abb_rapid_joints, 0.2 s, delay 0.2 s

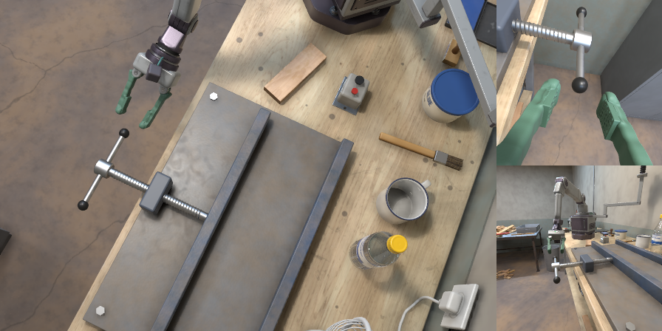R joints -8 74 92 -34 -47 6, 572 171 969, 69 51 -51, 62 -78 5, 41. Camera 533 578 1949, -14 -22 -96, -94 34 6
MoveAbsJ [-7.9,73.8,92.2,-34.3,-47.4,5.9], vmax, fine, tool0;
g_MoveTo 41.2;

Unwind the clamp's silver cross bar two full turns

MoveAbsJ [-7.8,76.4,89.6,-34.6,-48.4,5.6], vmax, fine, tool0;
